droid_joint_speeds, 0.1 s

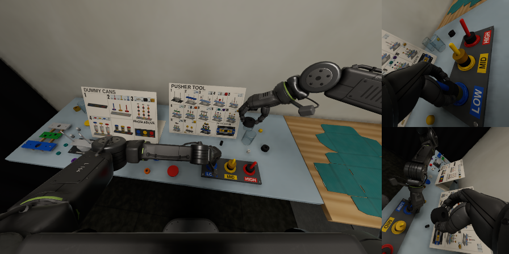R joints 122 70 -117 118 117 -54 -28, 440 -211 321, 0 0 -100, 38 93 0, 31, tips 13 16 105, 20 60 105, 6 59 105, -8 36 47, -18 35 43. L joints 58 14 -95 103 28 -59 53, 404 -111 63, 0 0 -100, -67 74 0, 31, tips 13 -15 105, 20 -59 105, 5 -60 105, -8 -36 47, -18 -35 43. Torso joints 837. Base. Head 0 50. Camera 131 -2 652, 64 0 -77, 0 -100 0

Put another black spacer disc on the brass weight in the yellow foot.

[-0.08, 0.07, -0.08, 0.18, -0.29, 0.20, 0.13, 0.80, 0.000, 0.000, 0.000, 0.000, 0.000, 0.000, 0.000, 0.000, 0.000, 0.000, 0.000, 0.000, 0.000, 0.000, 0.000, 0.02, 0.01, 0.02, 0.04, 0.03, -0.03, 0.00, 0.59, 0.004, 0.011, 0.001, 0.001, -0.016, 0.000, 0.000, -0.017, 0.001, 0.000, 0.000, 0.000, 0.000, 0.000, 0.000, 0.000, 0.000, 0.000, 0.00, 0.00, 0.00]
